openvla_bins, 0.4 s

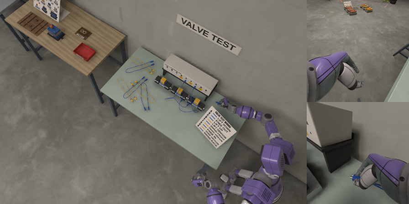R 660 17 2341, -44 25 86, 27 -88 39, 1, tips 15 36 124, 16 59 125, 6 44 65, -10 41 57. L 352 613 1943, 7 -24 97, 81 -55 -20, 13, tips 15 -27 124, 15 -67 125, 7 -43 74, -10 -40 66. Base. Camera 2198, 2 -41 -91

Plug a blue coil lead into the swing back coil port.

128 127 124 127 127 127 0 128 128 128 128 128 128 128 128 128 128 128 128 128 128 128 128 128 128 36 128 128 128 128 128 128 128 128 128 128 128 128 128 128 128
